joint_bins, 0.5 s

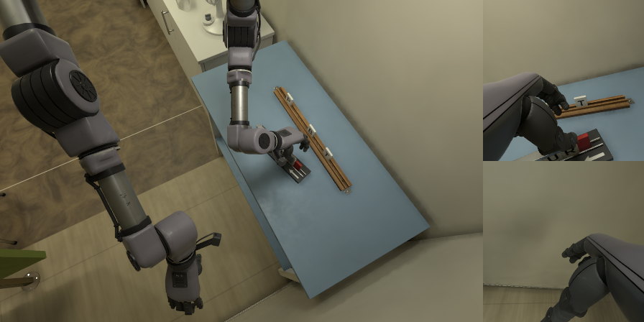R joints 55 -22 4 136 30 -134, 618 76 210, 0 0 -100, 100 0 0, 96, tips 15 -12 123, 26 105 124, 5 106 125, -16 106 122, -40 102 103. L joints -17 -4 82 -50 -90 149, 228 390 154, 15 35 -93, 67 -72 -17, 38, tips 15 -20 124, 23 -73 125, 5 -73 125, -11 -40 66, -27 -38 59. Torso joints 803. Base. Camera 571 204 939, -38 -1 -93, 1 100 -1

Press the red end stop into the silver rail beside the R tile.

128 128 128 128 128 128 255 128 128 128 128 128 128 128 128 128 128 128 128 128 128 128 128 128 129 128 127 127 100 128 128 128 128 128 128 128 128 128 128 128 128 128 128 128 128 128 128 128
